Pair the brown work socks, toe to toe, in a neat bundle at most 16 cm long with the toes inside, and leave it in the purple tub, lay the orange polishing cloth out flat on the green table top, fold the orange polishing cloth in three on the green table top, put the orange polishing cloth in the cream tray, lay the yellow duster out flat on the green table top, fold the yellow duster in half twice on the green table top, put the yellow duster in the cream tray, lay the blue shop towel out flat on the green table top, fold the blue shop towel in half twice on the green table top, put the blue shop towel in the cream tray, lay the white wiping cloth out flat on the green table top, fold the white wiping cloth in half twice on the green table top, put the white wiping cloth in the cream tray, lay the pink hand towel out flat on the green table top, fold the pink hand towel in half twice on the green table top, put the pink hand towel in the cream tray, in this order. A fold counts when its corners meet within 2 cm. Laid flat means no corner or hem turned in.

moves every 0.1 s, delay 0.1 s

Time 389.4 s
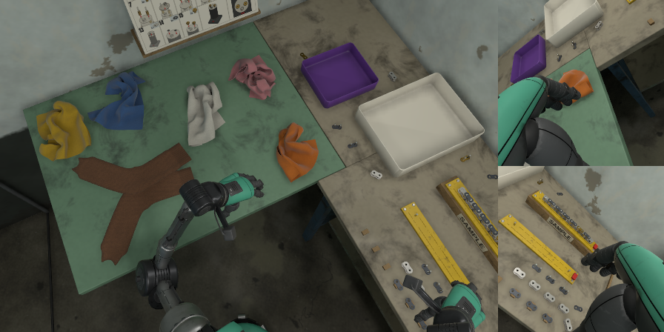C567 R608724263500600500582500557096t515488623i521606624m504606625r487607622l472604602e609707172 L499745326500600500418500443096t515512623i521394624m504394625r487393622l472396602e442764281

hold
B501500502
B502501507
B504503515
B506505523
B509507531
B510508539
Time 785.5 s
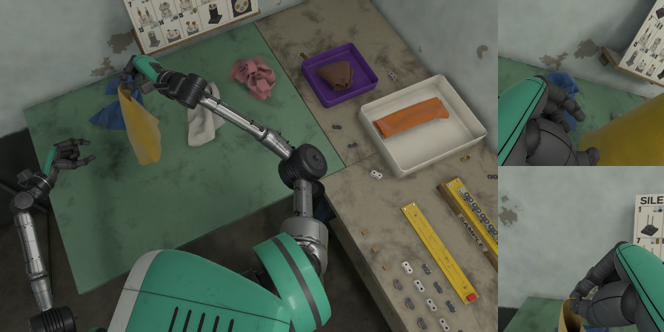C567 R424701391425566497469469590000t513542624i518550625m506545563r490543556l478542551e537720342 L386752368584535542545499411021t515478624i515428625m506456574r490459565l479460560e385751248

hold
hold
hold
hold
hold
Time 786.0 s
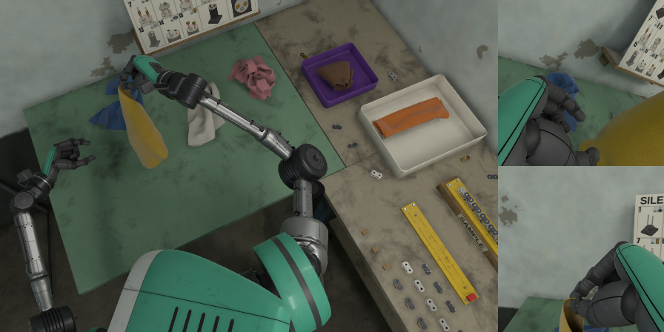C567 R424701391425566497469469590000t513542624i518550625m506545563r490543556l478542551e537720342 L386752368584535542545499411021t515478624i515428625m506456574r490459565l479460560e385751248

hold
hold
hold
hold
hold
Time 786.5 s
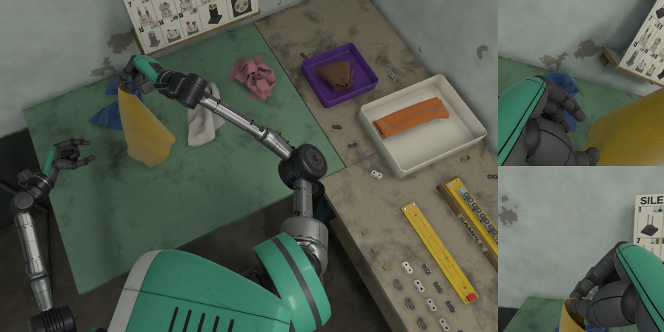C567 R424701391425566497469469590000t513542624i518550625m506545563r490543556l478542551e537720342 L386752368584535542545499411021t515478624i515428625m506456574r490459565l479460560e385751248

hold
hold
hold
hold
hold
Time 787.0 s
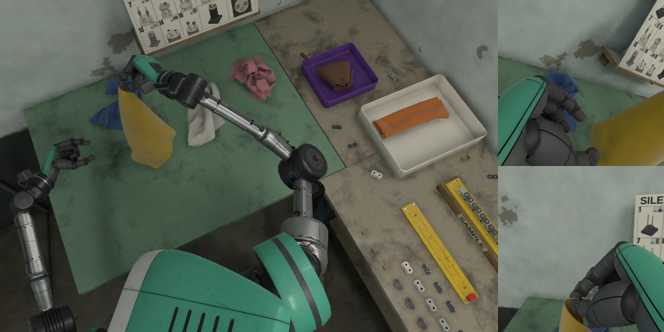C567 R424701391425566497469469590000t513542624i518550625m506545563r490543556l478542551e537720342 L386752368584535542545499411021t515478624i515428625m506456574r490459565l479460560e385751248

hold
hold
hold
hold
hold
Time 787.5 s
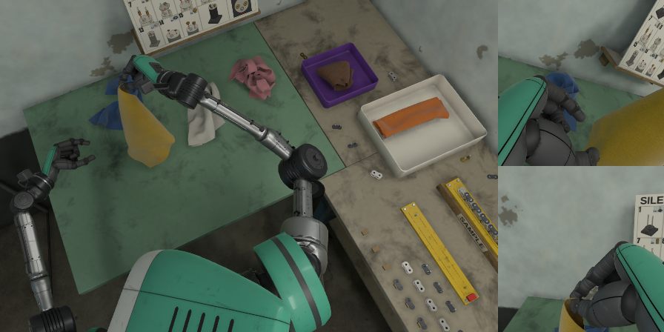C567 R424701391425566497469469590000t513542624i518550625m506545563r490543556l478541551e537720342 L386752368584535542545499411021t515478624i515428625m506456574r490459565l479460560e385751248

hold
hold
hold
hold
hold
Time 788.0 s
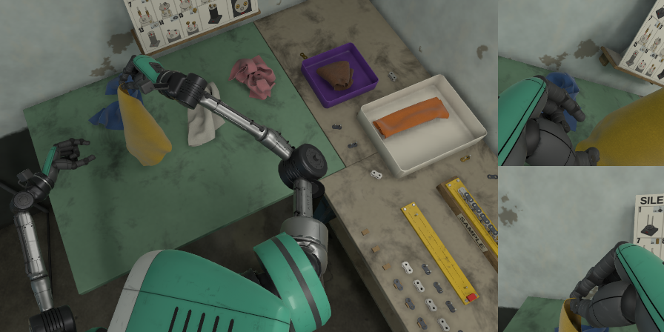C567 R424701391425566497469469590000t513542624i518550625m506545563r490543556l478542551e537720342 L386752368584535542545499411021t515478624i515428625m506456574r490459565l479460560e385751248

hold
hold
hold
hold
hold
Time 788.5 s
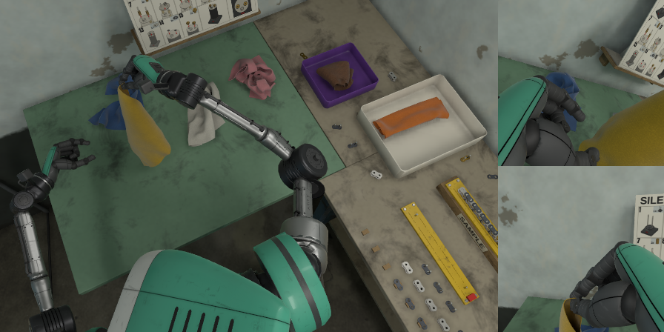C567 R424701391425566497469469590000t513542624i518550625m506545563r490543556l478542551e537720342 L386752368584535542545499411021t515478624i515428625m506456574r490459565l479460560e385751248

hold
hold
hold
hold
hold
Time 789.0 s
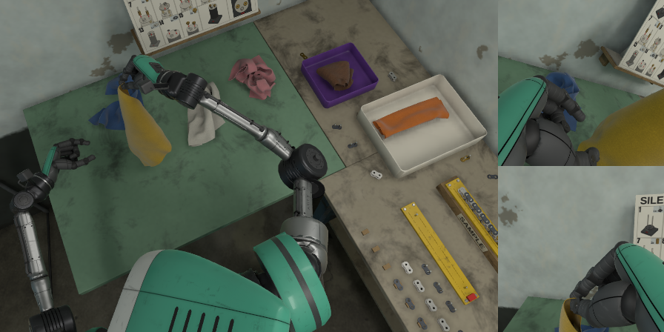C567 R424701391425566497469469590000t513542624i518550625m506545563r490543556l478542551e537720342 L386752368584535542545499411021t515478624i515428625m506456574r490459565l479460560e385751248

hold
hold
hold
hold
hold
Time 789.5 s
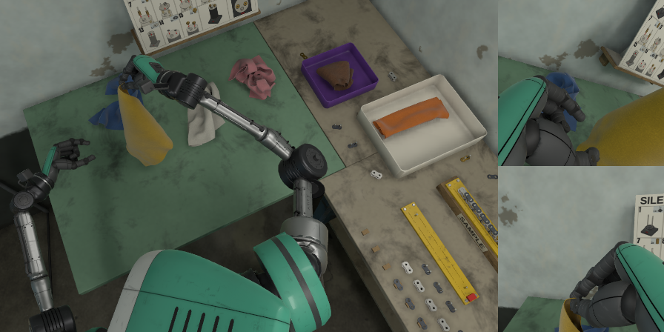C567 R424701391425566497469469590000t513542624i518550625m506545563r490543556l478542551e537720342 L386752368584535542545499411021t515478624i515428625m506456574r490459565l479460560e385751248

hold
hold
hold
hold
hold
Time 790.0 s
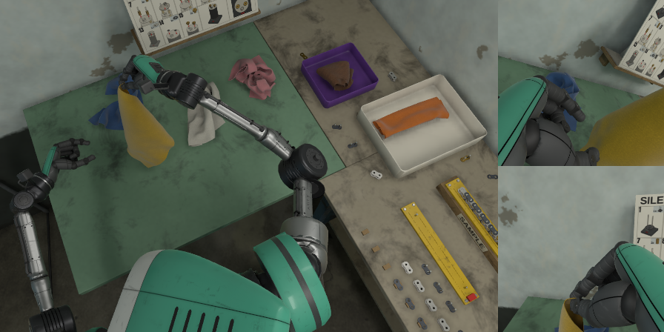C567 R424701391425566497469469590000t513542624i518550625m506545563r490543556l478541551e537720342 L386752368584535542545499411021t515478624i515428625m506456574r490459565l479460560e385751248

hold
hold
hold
hold
hold
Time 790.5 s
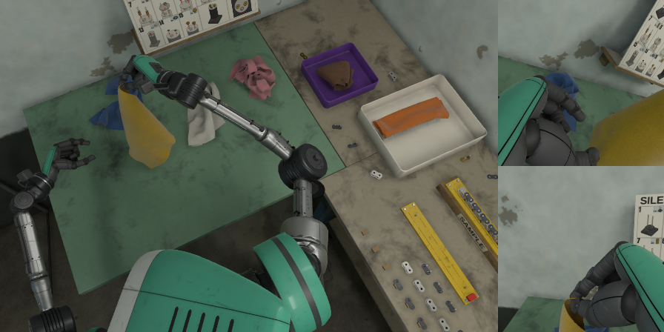C567 R424701391425566497469469590000t513542624i518550625m506545563r490543556l478542551e537720342 L386752368584535542545499411021t515478624i515428625m506456574r490459565l479460560e385751248

hold
hold
hold
hold
hold
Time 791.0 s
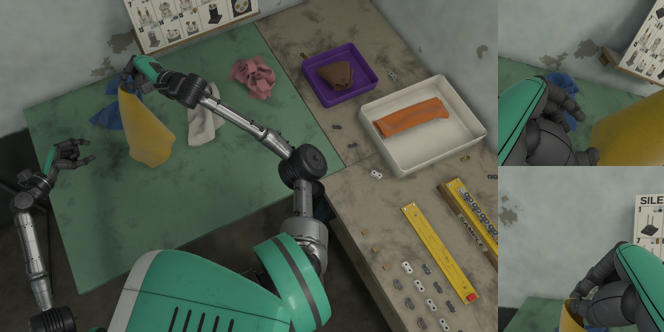C567 R424701391425566497469469590000t513542624i518550625m506545563r490543556l478542551e537720342 L386752368584535542545499411021t515478624i515428625m506456574r490459565l479460560e385751248

hold
hold
R501499498502494499500 L501500499
R502498497504489498500
R503498497506487498500 L500501498
R503498496506486498500
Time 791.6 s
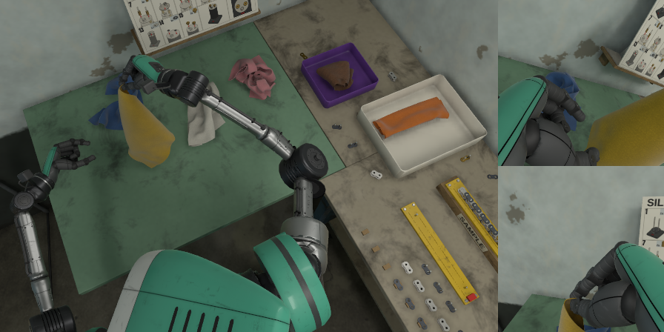C567 R425701390426567492460466585000t513542624i518550625m506545563r490543556l478542551e538720342 L386752368584535542545499411021t515478624i515428625m506456574r490459565l479460560e385752247

R503499496506486497500 L500501498
R503497496506486497500
R503498496505486497500 L501500498
R503499496505486497500 L501500498
R502499496506486497500
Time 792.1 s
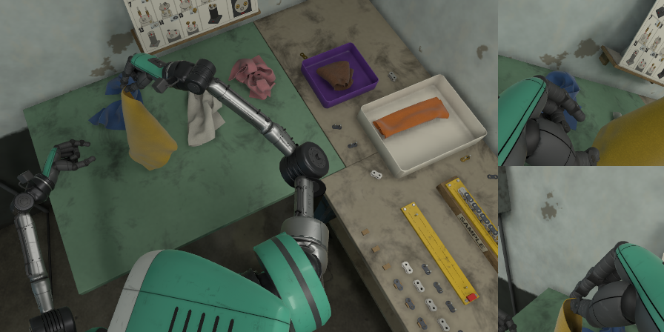C567 R427701388433572482439461569000t513542624i518550625m506545563r490543556l478542551e537718343 L386752367584535542545499411021t515478624i515428625m506456574r490459565l479460560e385752247

R502498496506486497500 L500501499
R502498496506486497500 L500501498
R503499496505486497500
R503499496505486497500
R503498496505486497500 L500500499
